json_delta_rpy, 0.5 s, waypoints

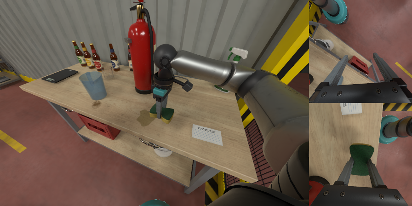R 363 -177 97, 0 0 -100, -63 77 0, 39. L 419 350 240, 0 0 -100, 0 100 0, 80. Camera 88 -31 425, 69 -28 -67, -38 -93 0

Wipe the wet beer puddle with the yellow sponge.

{"right": {"position": {"x": 10.6, "y": 60.2, "z": -30.8}, "rotation": {"roll": 0.0, "pitch": 0.1, "yaw": 4.0}, "grip": 0.47}, "left": {"position": {"x": -0.2, "y": 0.1, "z": -0.4}}}
